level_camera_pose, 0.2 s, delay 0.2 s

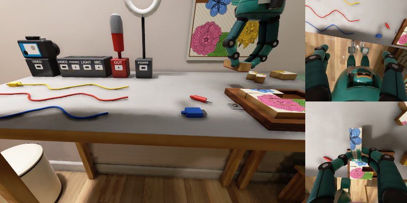R 228 48 324, 0 100 0, 100 0 4, 20, tips 0 -18 145, 12 19 146, -12 18 146. L -67 -110 181, 0 100 0, 100 0 7, 126, tips 0 75 145, 12 -74 147, -12 -74 147. Base. Camera 910, 0 45 89, 100 0 0
R557512331500600500600500504020t500500500i500500500m500500500 L483473295500600500600500507126t500500500i500500500m500500500 B500500500

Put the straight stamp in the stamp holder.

R560512329500600500595500532005t500514494i500490496m500489496
